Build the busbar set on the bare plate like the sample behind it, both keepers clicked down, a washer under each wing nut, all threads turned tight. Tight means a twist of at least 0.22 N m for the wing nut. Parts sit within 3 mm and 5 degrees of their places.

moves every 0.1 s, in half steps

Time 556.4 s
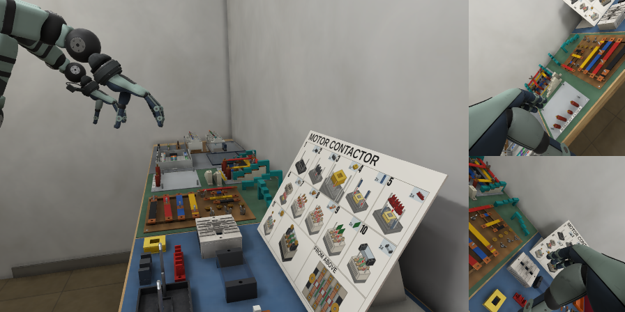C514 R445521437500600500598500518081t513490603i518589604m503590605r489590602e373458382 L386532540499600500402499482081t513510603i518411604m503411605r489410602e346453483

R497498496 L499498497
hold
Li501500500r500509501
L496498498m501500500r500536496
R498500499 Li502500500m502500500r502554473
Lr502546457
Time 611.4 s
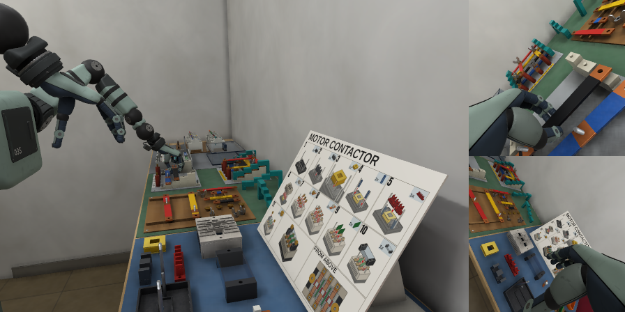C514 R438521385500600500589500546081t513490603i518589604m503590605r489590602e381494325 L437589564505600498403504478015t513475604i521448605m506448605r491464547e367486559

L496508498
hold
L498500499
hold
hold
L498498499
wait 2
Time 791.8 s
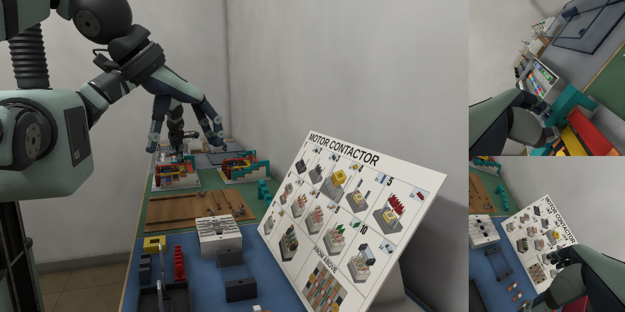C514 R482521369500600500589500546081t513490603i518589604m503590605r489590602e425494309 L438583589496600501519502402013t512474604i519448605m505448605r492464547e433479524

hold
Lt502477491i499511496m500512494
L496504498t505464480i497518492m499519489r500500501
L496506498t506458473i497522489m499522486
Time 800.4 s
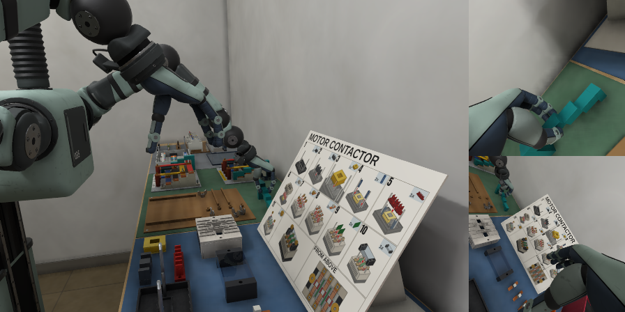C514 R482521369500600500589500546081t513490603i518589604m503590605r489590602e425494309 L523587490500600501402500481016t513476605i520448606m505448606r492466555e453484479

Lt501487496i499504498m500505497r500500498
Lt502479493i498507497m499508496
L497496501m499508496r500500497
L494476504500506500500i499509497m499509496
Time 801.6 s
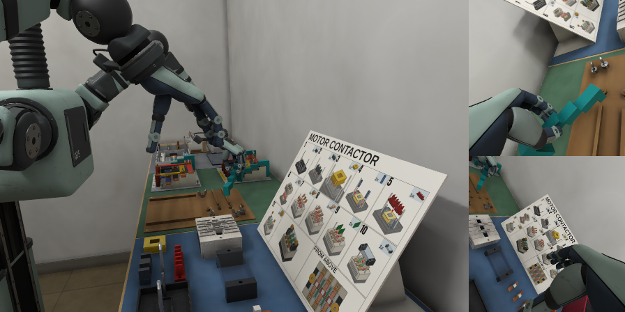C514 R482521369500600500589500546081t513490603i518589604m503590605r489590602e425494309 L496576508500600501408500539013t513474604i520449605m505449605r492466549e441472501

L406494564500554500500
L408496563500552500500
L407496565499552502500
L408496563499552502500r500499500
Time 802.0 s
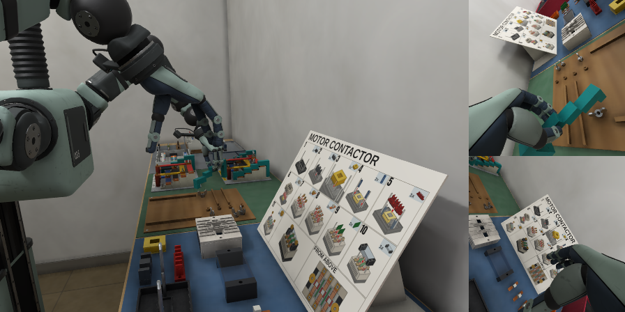C514 R482521369500600500589500546081t513490603i518589604m503590605r489590602e425494309 L477574521500600500429500571013t513474604i520449605m505449605r492465547e434473516

L406496562500554500500
L409496561502552501500
L413498556502550501500
L424502548500544500500
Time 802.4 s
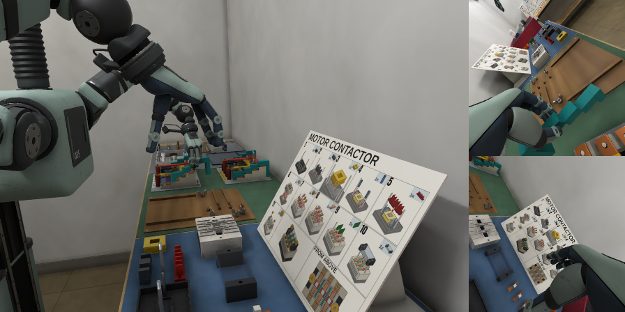C514 R482521369500600500589500546081t513490603i518589604m503590605r489590602e425494309 L459574534501600500461501592013t513474604i520449605m505449605r492464547e429477525

L436508541499536502500
L458516529499524502500
L475520515500514500500
L488514506
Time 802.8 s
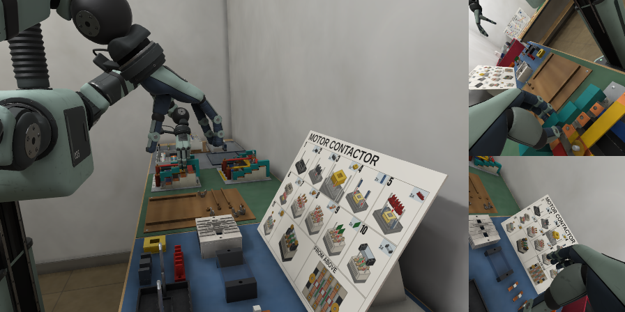C514 R482521369500600500589500546081t513490603i518589604m503590605r489590602e425494309 L449577541500600498479502598013t513474604i520449605m505449605r492464547e428482530

L496504500502502501500
hold
hold
hold
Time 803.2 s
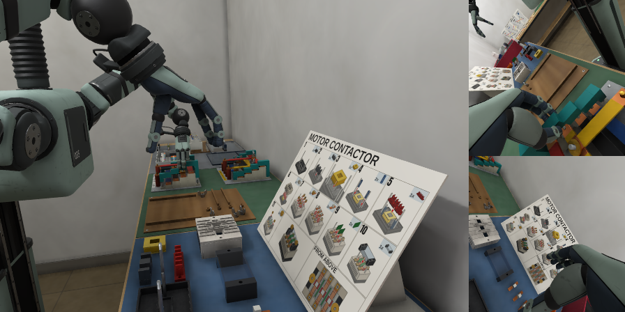C514 R482521369500600500589500546081t513490603i518589604m503590605r489590602e425494309 L449578541500600499480501598013t513474604i520449605m505449605r492464547e429482530

hold
L499498497
hold
L499498497
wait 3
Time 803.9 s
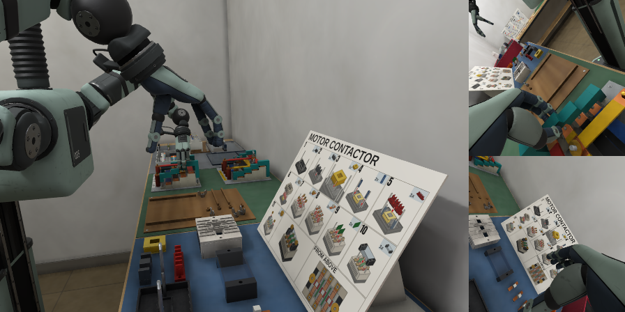C514 R482521369500600500589500546081t513490603i518589604m503590605r489590602e425494309 L449578541500600499480501598013t513474604i520449605m505449605r492464547e429482530

L498502499
L499506497501500503500
L500508496502500505500
L501508498t501482493i498510496m500508497r500499499
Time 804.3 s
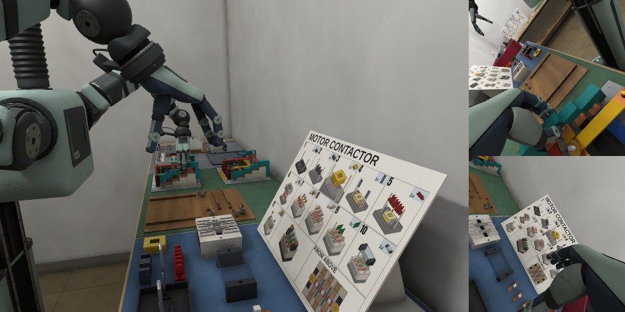C514 R482521369500600500589500546081t513490603i518589604m503590605r489590602e425494309 L449579540498600500480500598013t513474604i520449605m505449605r492464547e430483530

L498510499
L498510499
L498510499
L498508499
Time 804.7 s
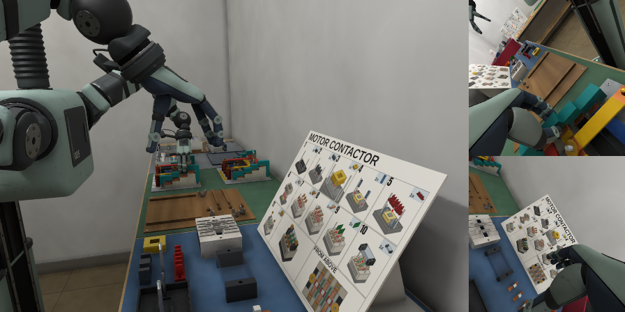C514 R482521369500600500589500546081t513490603i518589604m503590605r489590602e425494309 L449581540497600500480499598013t512474604i519449605m505448605r492464546e431484530

L498508499
L498510499
L498508499
L498504499
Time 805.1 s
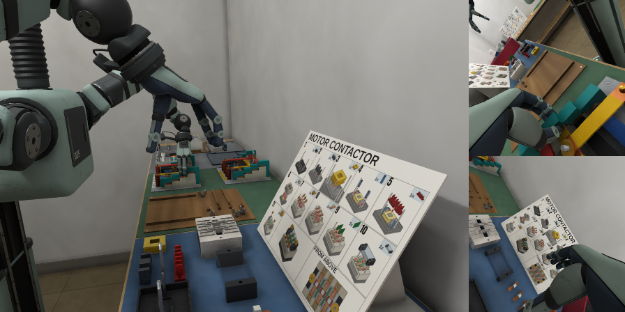C514 R482521369500600500589500546081t513490603i518589604m503590605r489590602e425494309 L449583540497600500480499598013t512474604i519449605m505448605r492464546e431486531

L498498499
hold
hold
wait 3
Lt502477491i499512495m500511495r500500501
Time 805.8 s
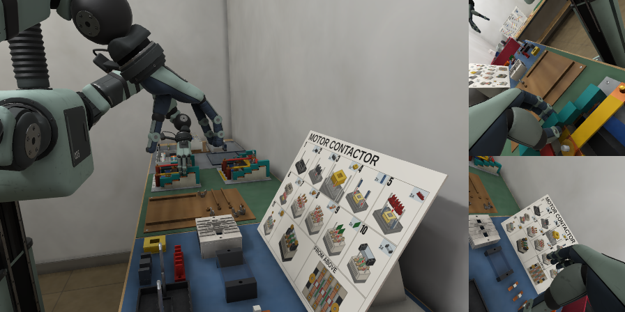C514 R482521369500600500589500546081t513490603i518589604m503590605r489590602e425494309 L449583540498600500480499598013t512474604i519449605m505449605r492464546e431486530

L497500501t505465481i497519491m499517491
L497502501t506459474i497523488m498521488
L498504499t507458473
L498508499i500523488
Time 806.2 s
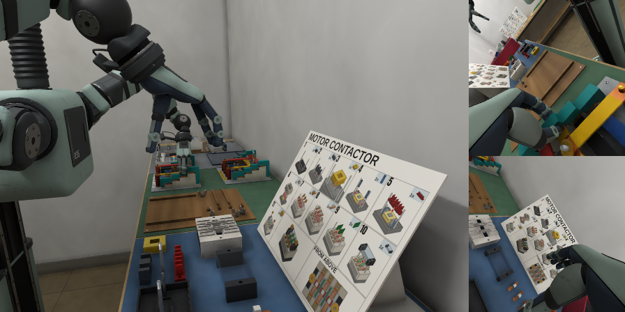C514 R482521369500600500589500546081t513490603i518589604m503590605r489590602e425494309 L449583540498600500480499598011t512473603i517449605m506449605r492464547e431486531

L498514499
L497518501m497521488
L497522501
L497524501i495522490r500500499
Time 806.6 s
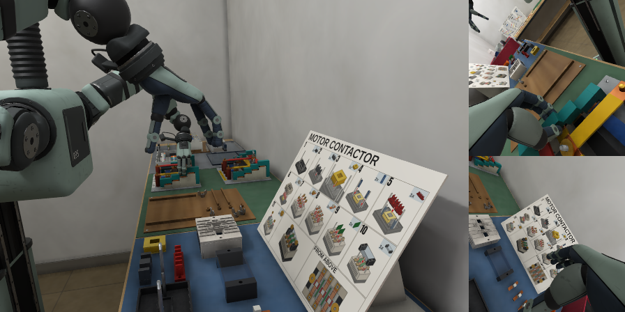C514 R482521369500600500589500546081t513490603i518589604m503590605r489590602e425494309 L449584540498600500480499598011t513474604i521450604m506450604r492463547e432486531

L497526501
L497528501
hold
L496520503
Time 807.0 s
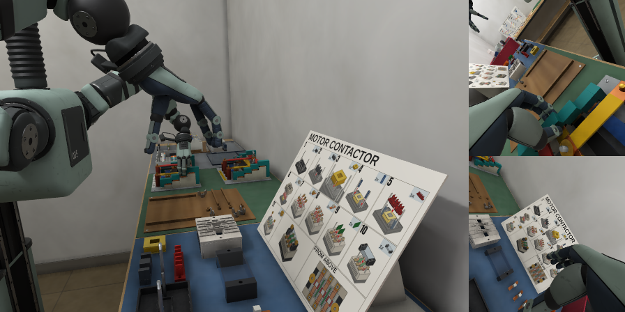C514 R482522368500600501589500546081t513490603i518589604m503590605r489590602e425494309 L449584540498600501480499598011t513474604i521451604m506451603r492464546e432487531

L496510503
L496500503
L497492501
L497492501
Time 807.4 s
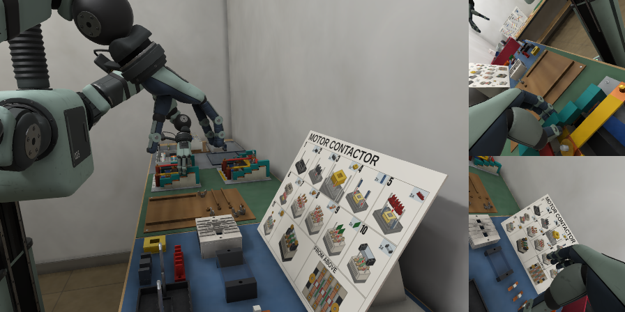C514 R482522369500600500589500546081t513490603i518589604m503590605r489590602e425494309 L449584540497600500480500598012t513474604i521450605m506450604r492464546e431486531

hold
hold
hold
L496498498
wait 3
L498498499
hold
hold
Li495522488m498521487
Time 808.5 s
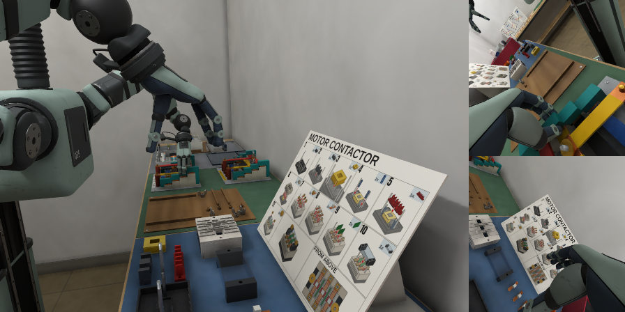C514 R482521369500600500589500546081t513490603i518589604m503590605r489590602e425494309 L449584540498600500480500598012t513474604i520450605m505450604r492464546e431486531

Lt506458474i495521489m498520488
Lt502478491i498511496m499510495
Lt501500500i501500500m501500500
Lt500501500i500499500m501499500
Li500499500
Lt500500499i500499500m500499500
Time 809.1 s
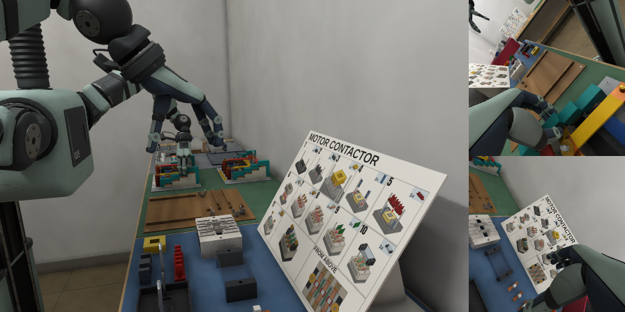C514 R482521369500600500589500546081t513490603i518589604m503590605r489590602e425494309 L449583540498600500480499598016t513477604i521448605m506448605r492464546e431486531

Li500499500m500499500
Lt500504500i500495500m500495500r500500501
Li499494500m500494500r500501504
Lt500503501i499496500m499495500r500502506
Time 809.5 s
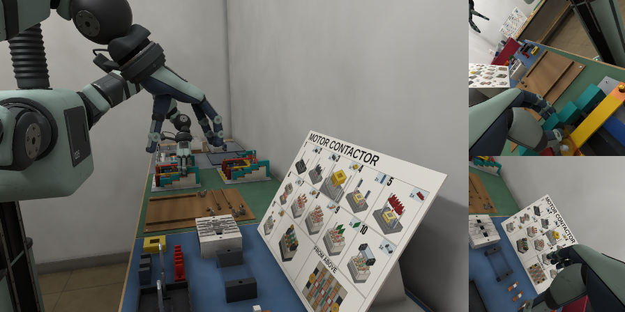C514 R482521369500600500589500546081t513490603i518589604m503590605r489590602e425494309 L449583540497600500480499598024t513480604i521443605m506443605r492464549e431486531

Lt500500501m499499500
L498482499r500502505
L499456497500498500500
L513442477500494500500t500499500r500500503
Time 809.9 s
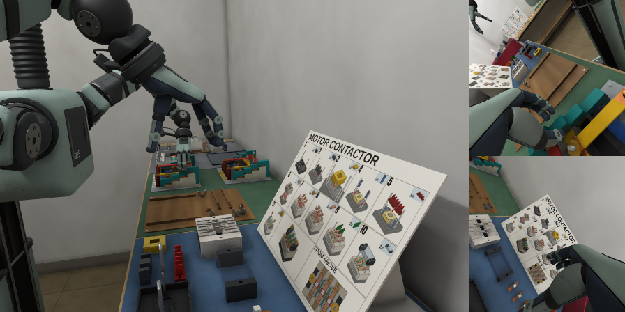C514 R482521369500600500589500546081t513490603i518589604m503590605r489590602e425494309 L450578540497600500479499598024t513479605i520442605m505443605r492467554e430483530

L535446446501490498500
L552462423499488497500r500500501
L560482411499486497500
L563506410499484497500
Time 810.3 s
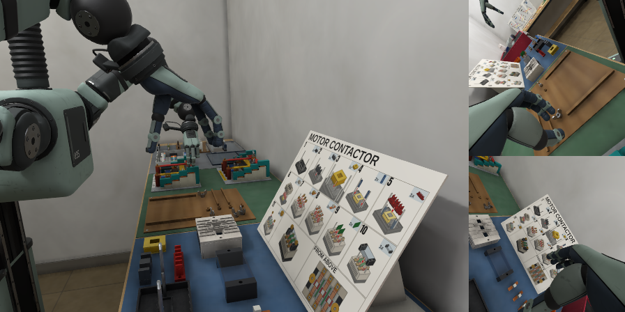C514 R482521369500600500589500546081t513490603i518589604m503590605r489590602e425494309 L461571523499600500470500595024t513479605i520442605m505443605r492466556e433474519

L557528417501486498500
L545548433499488497500
L530560456499488497500
L515558478
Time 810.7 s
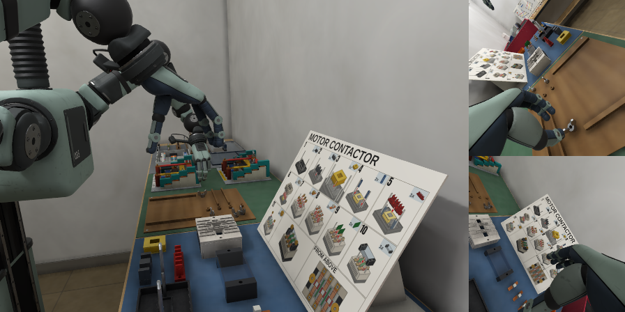C514 R482522369500600500589500546081t513490603i518589604m503590605r489590602e425494309 L470582511499600500462500592024t513479605i520442605m505443605r492466556e440477512

L504548491498494499500
L501528498
L497510501
L497500501501500498500
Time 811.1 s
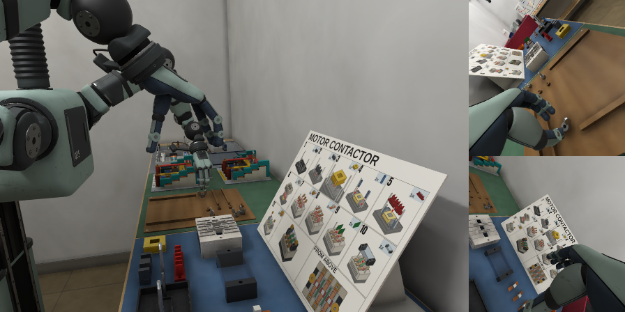C514 R482521369500600500589500546081t513490603i518589604m503590605r489590602e425494309 L470587510500600500460500592024t513479605i520442605m505443605r492466556e443482514

hold
hold
L497512501
L497530501
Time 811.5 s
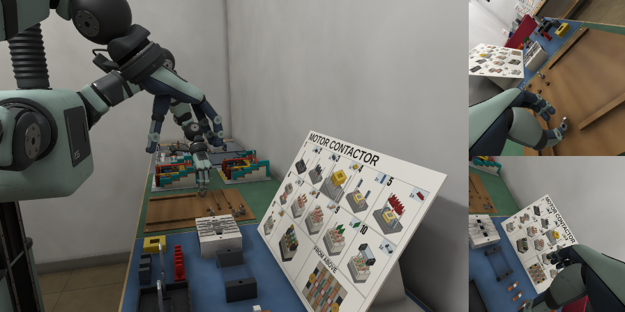C514 R482521369500600500589500546081t513490603i518589604m503590605r489590602e425494309 L470589510500600500460500592024t513479605i520442605m505443605r492466556e443483514

L499538502
L498534504
L497522501
L498510499503500499500
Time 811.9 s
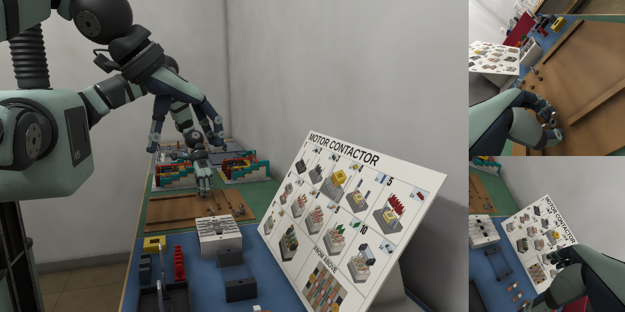C514 R482521369500600500589500546081t513490603i518589604m503590605r489590602e425494309 L470595511500600500460500592024t513479605i520442605m505443605r492466556e445488516

hold
L497498501500500500500
L497498501
Lt500499500m500499501
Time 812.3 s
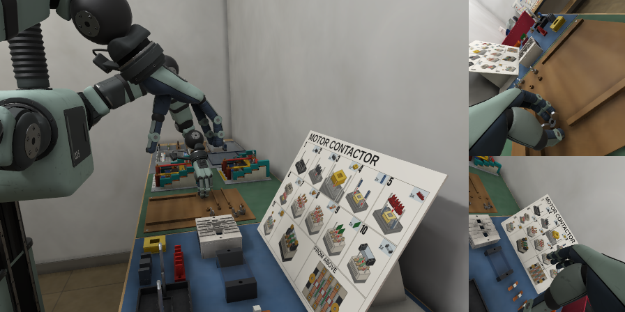C514 R482521369500600500589500546081t513490603i518589604m503590605r489590602e425494309 L470595511500600500460500592024t513479605i520442605m505443605r492466556e445489516

Lt500495500i500504500m500503501
Lt500494500i500505500m500504500
Li500505500m500505500
Lt499495500i500505500m500506500
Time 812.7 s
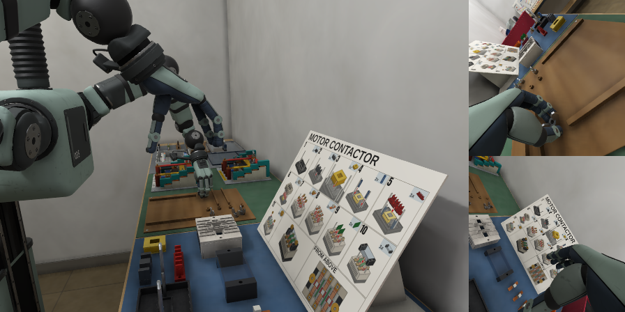C514 R482521369500600500589500546081t513490603i518589604m503590605r489590602e425494309 L470595511500600500460500592014t513474605i520447605m505447605r492466556e445489516

Lt499495500i500505500m500505500
Lt500495500i500505500m500505500
Lt500499500i500506500m500501500
Lt501494498i499502499m500503499
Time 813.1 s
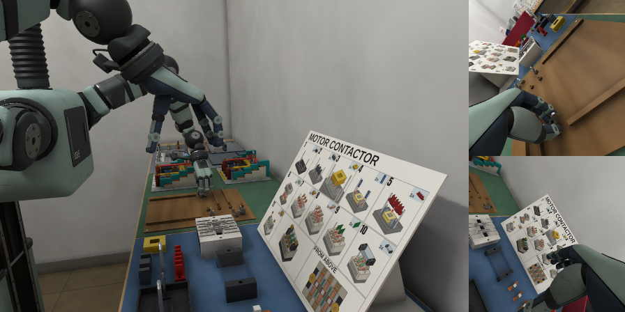C514 R482521369500600500589500546081t513490603i518589604m503590605r489590602e425494309 L470595511500600500460500592010t512473606i521451606m505450606r492466556e445488516

Lt501488496i499504498m500505497r500500498
Lt502484495i498504498m500506497
L497484501t501488496i499504498r500500497
L494460504
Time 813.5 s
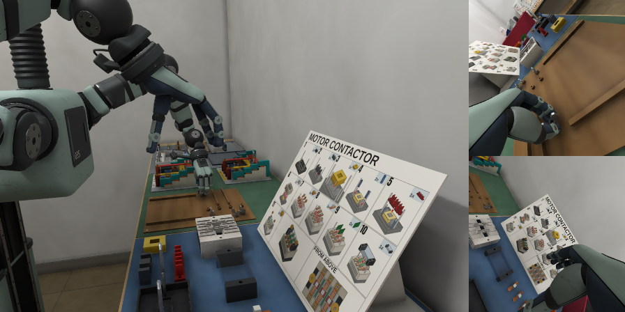C514 R482521369500600500589500546081t513490603i518589604m503590605r489590602e425494309 L470593511500600500460500592008t513470605i520451605m506450606r492466553e445488515

L484438515500498500500r500500498
L469422532r500500498
L454426551500498500500
L441444567500498500500t501488496i499505498m499507497r500500498
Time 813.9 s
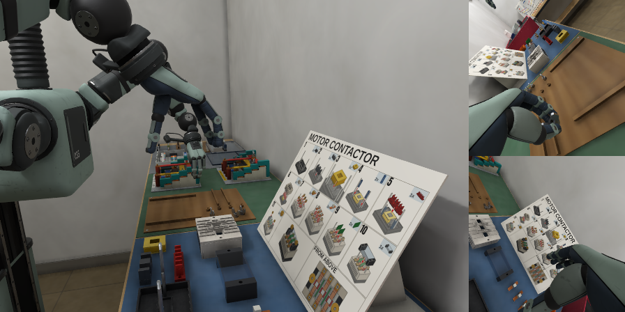C514 R482521369500600500589500546081t513490603i518589604m503590605r489590602e425494309 L463578519500600501458499591008t513470605i520451605m506450606r492466551e437477516

L432464578r500500498
L429480584498498499500t501487495i499506498r500500498
L429492584t501486495m500508496r500499498
L427498585499496502500
